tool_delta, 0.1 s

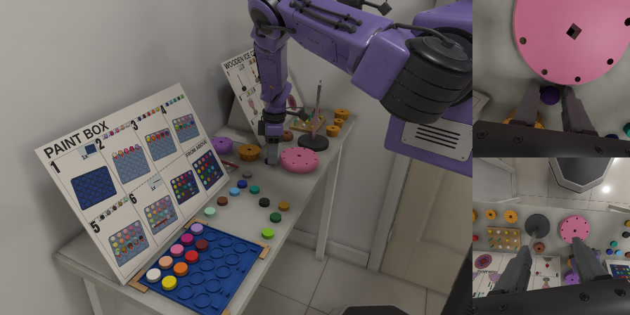R 291 246 970, 0 100 0, -23 0 -97, 60. L 108 533 924, 0 100 0, -6 0 -100, 34. Base. Camera 1335, 0 50 87, 100 0 0

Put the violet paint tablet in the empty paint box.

R500500500 L500500504500500500500 B500500500
